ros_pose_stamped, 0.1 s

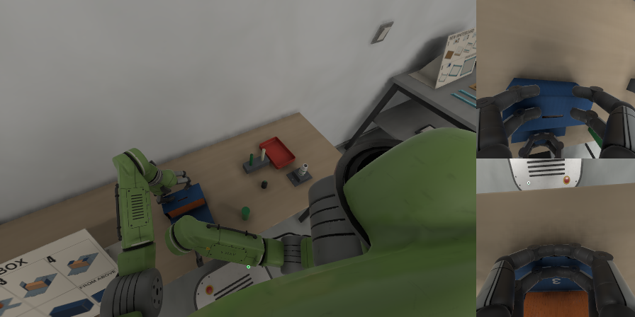R 295 41 8, 20 0 -98, 3 100 0, 0, tips 18 -6 130, 18 4 130, -18 5 130, -18 -5 130. L 468 40 83, 3 -26 -96, 12 -96 27, 43, tips 18 30 131, 18 -29 130, -18 -29 130, -18 30 130. Base. Camera 92 -32 748, 51 -25 -83, -45 -89 0
right_pose: {position: {x: 0.2948, y: 0.0411, z: 0.0083}, orientation: {x: 0.016, y: 0.995, z: -0.001, w: 0.099}}
right_gripper: {position: 0.0000}
right_thumb: {thumb_x: 0.0181, thumb_y: -0.0058, thumb_z: 0.1299}
right_index: {index_x: 0.0184, index_y: 0.0037, index_z: 0.1300}
right_middle: {middle_x: -0.0184, middle_y: 0.0047, middle_z: 0.1303}
right_ring: {ring_x: -0.0184, ring_y: -0.0051, ring_z: 0.1300}
left_pose: {position: {x: 0.4685, y: 0.0400, z: 0.0829}, orientation: {x: 0.989, y: 0.063, z: 0.007, w: 0.134}}
left_gripper: {position: 0.0435}
left_thumb: {thumb_x: 0.0184, thumb_y: 0.0300, thumb_z: 0.1309}
left_index: {index_x: 0.0184, index_y: -0.0295, index_z: 0.1303}
left_middle: {middle_x: -0.0184, middle_y: -0.0290, middle_z: 0.1303}
left_ring: {ring_x: -0.0184, ring_y: 0.0300, ring_z: 0.1304}
base: {forward: 0.0000, left: 0.0000, turn_left: 0.000}

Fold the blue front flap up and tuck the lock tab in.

right_pose: {position: {x: 0.2949, y: 0.0414, z: 0.0059}, orientation: {x: 0.012, y: 1.000, z: 0.000, w: 0.008}}
right_gripper: {position: 0.0005}
right_thumb: {thumb_x: 0.0181, thumb_y: 0.0092, thumb_z: 0.1189}
right_index: {index_x: 0.0184, index_y: -0.0193, index_z: 0.1120}
right_middle: {middle_x: -0.0184, middle_y: -0.0193, middle_z: 0.1113}
right_ring: {ring_x: -0.0184, ring_y: 0.0189, ring_z: 0.1120}
left_pose: {position: {x: 0.4676, y: 0.0397, z: 0.0745}, orientation: {x: 0.988, y: 0.064, z: 0.007, w: 0.140}}
left_gripper: {position: 0.0437}
left_index: {index_x: 0.0184, index_y: -0.0297, index_z: 0.1304}
left_middle: {middle_x: -0.0184, middle_y: -0.0371, middle_z: 0.1362}
left_ring: {ring_x: -0.0184, ring_y: 0.0301, ring_z: 0.1303}
base: {forward: 0.0001, left: 0.0000, turn_left: 0.000}
